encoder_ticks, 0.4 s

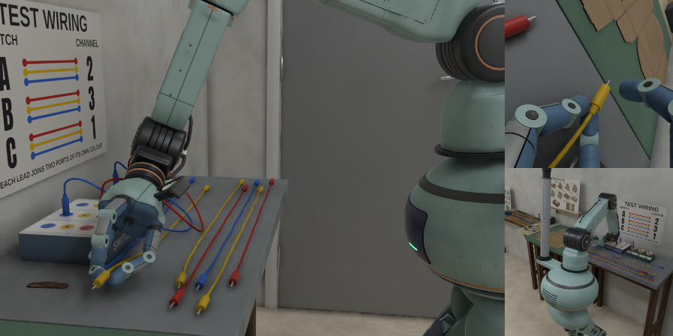R joints -9 54 95 84 56 -93, 490 294 30, 1 85 -53, 87 25 43, 21, tips 0 -8 146, 34 20 146, -7 5 147. Torso joints 278. Base. Camera 224 885 308, 13 -97 -22, -99 -14 0
1949,2665,3129,3004,2687,995,21,0,-8,146,34,20,146,-7,5,147,278,0,0,2048

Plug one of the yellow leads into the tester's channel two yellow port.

1949,2666,3129,3004,2687,994,15,0,-8,147,26,15,148,-7,4,147,278,0,0,2048
